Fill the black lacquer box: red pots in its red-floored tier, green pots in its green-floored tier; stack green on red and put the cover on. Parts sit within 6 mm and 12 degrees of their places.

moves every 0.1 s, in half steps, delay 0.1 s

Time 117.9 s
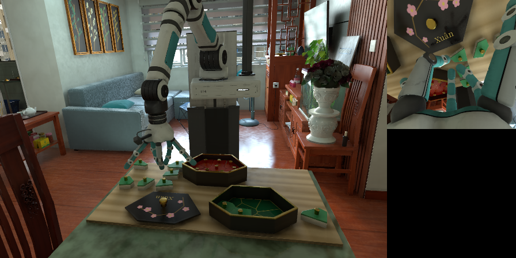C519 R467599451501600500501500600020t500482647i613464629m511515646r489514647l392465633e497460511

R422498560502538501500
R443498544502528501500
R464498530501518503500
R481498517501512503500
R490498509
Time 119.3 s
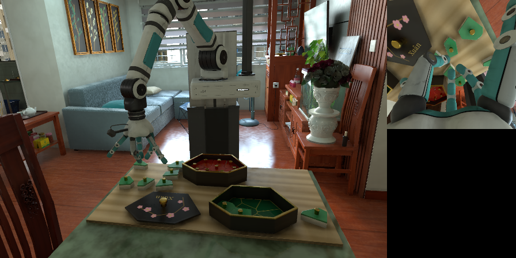C519 R449599464500600500531500595020t500482647i613464629m511515646r489514647l392465633e487459518

hold
hold
R501518503500498500500
R502542501500496500500
R502560501500496500500
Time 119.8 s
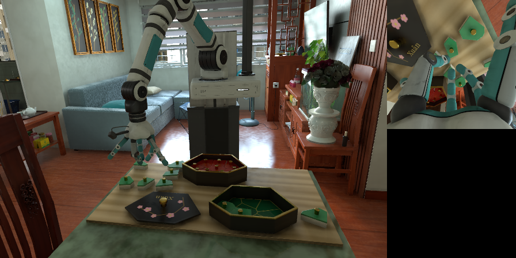C519 R450603465500600500530500595020t500482647i613464629m511515646r489514647l392465633e486460517

R502566501
R501560503
R501548503
R499530502497498501500
R499514502
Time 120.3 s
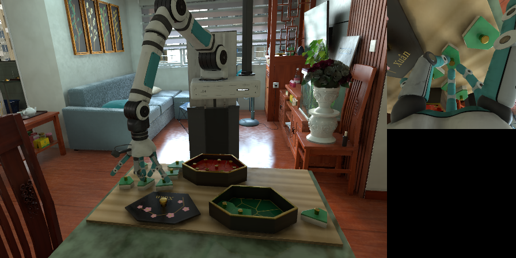C519 R450619464500600501528499596020t500482647i613464629m511515646r489514647l392465633e482470510

R501504503
hold
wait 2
R500500500t500503500m498498500r502497500l495498496
Rt500505500m497496500r503496500
Rt500505500r503496500
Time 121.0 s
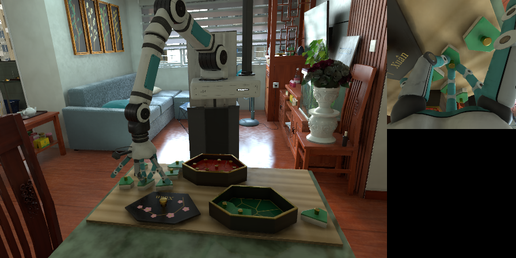C519 R450620464500600500528500596020t500482647i613464629m511515646r489514647l391465633e481472509

R501498503t500505500m497496500r503496500
Rt500505500m500499500r503496500
Rt500502499m499498499r501499499
Rt500504497i497501503m498497497r502497497l503501503
R501496503i494502505l506502505
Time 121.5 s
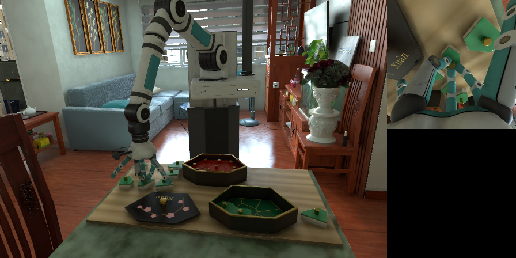C519 R450620464500600500528500596012t500487648i613464629m509512647r492510648l387463629e481472509

R501492503m498497498l506502505
R500482500t500503498i495502504r502498499l506502505
R500472500i495502504l505502504
R499450502
R502432501i496501503l503501503
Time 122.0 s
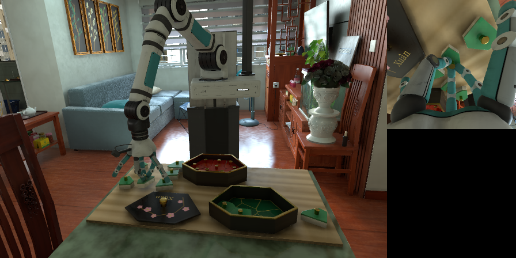C519 R450617464500600500528500596011t500487646i606466635m509512646r492511647l395466635e482469511

R514432496501488498500
R525446490501474498500
R543468479502454501500m498498499l498499498
R560484472502434501500
R576494465500420500500
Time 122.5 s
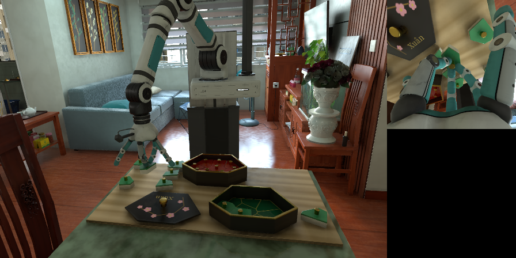C519 R455602462500600500508500600011t500487646i602467638m509512646r492511647l397466638e489460515

R583496461498410499500
R588498461498406499500
R588498461501404498500
R588498461501404498500
R587498458498406499500
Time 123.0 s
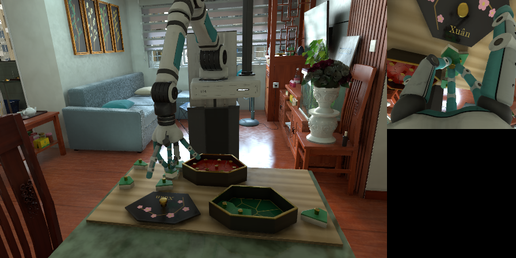C519 R478602451500600501429499571011t500487646i602467638m509512647r492511647l398467639e501459510

R586498460498406499500
R588498461501406498500
R588498461501406498500
R586498460499404497500
R586498460499404497500
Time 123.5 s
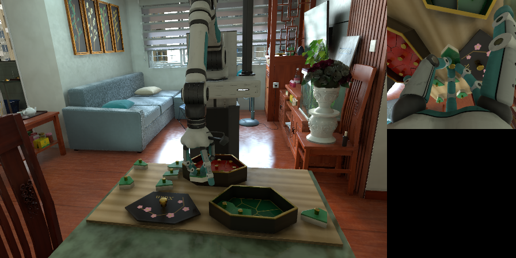C519 R503602439500600501401500487011t500487646i602467638m509512647r492511647l398467639e514461504

R585498462500406500500
R576498465500416500500
R566498470499428497500
R548498478499446497500
R531496485498466499500
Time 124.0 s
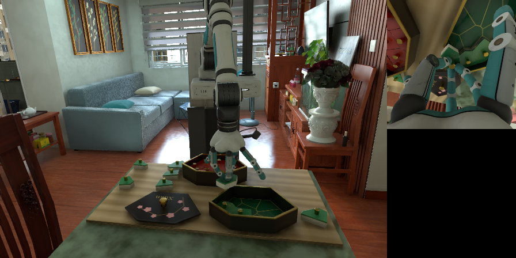C519 R525602429500600500444500417011t500487646i602467638m509512647r492511647l398467639e525466500

R515498494500482500500
R505498498501492498500
R500498500501496498500
hold
R499498502
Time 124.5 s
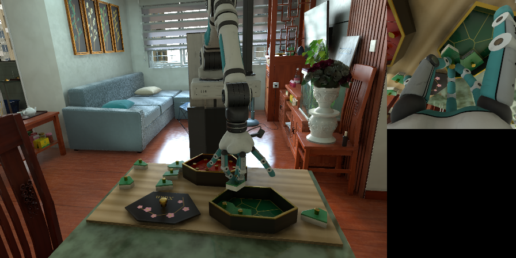C519 R530602426500600501460501408011t500487646i602467638m509512647r492511647l398467639e527467499

hold
hold
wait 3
R495496502
hold
hold
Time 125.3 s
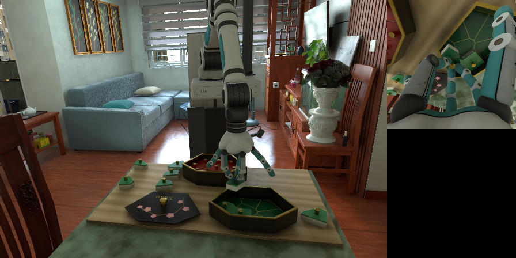C519 R530602426500600501460501408011t500487646i602467638m509512647r492511647l398467639e527467499

hold
R498510499t500502499m498497498r502497498l495499496
R497522497498498499500
R497526497
R497524501500498500500
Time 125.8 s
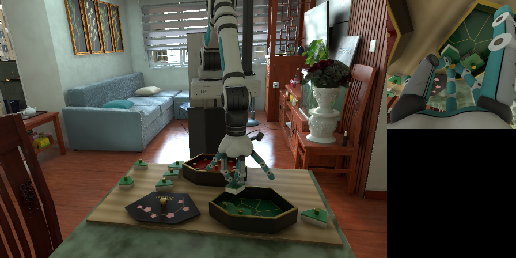C519 R530605426500600500461500408011t500487647i602467638m508512646r492510647l397467638e527469497

R498520506
R499520508
R499526508
R498530506
R492524504
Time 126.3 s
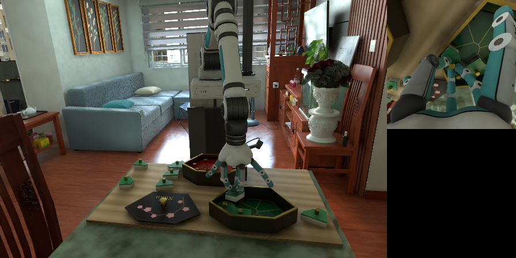C519 R530612427500600500461500408011t500486647i602467638m508511646r492510646l397467638e527473495

R487518506
R488512504
R492512504
R497510503
R499506502
